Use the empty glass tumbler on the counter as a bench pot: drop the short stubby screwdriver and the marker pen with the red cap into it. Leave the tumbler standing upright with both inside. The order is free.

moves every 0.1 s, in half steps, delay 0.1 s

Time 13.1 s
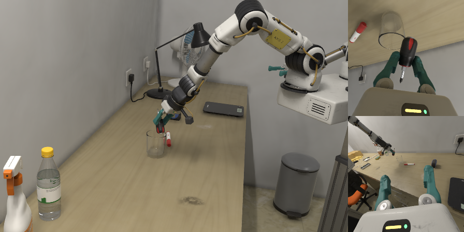C521 R625600684407507463462498593072e731551676 L495636583450584523429476433025e562529550

L490502535525472502500e496542465
L491504533525472502500
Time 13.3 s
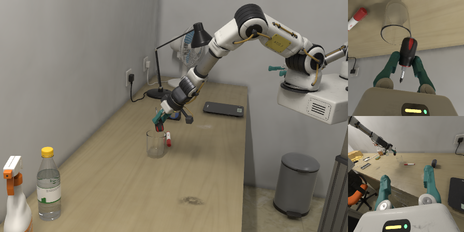C521 R625600684407507463462498593072e731551676 L494636587447581525437483424025e561533546

L491506531523474502500
L493506525521478501500
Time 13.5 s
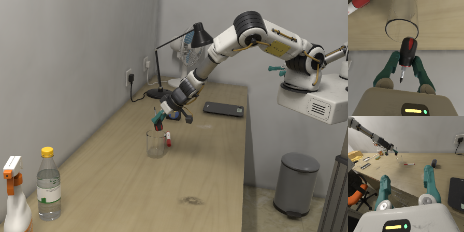C521 R625600684407507463462498593072e731551676 L493637591443578527448492415025e561538542

L496504518516484502500
L499502508
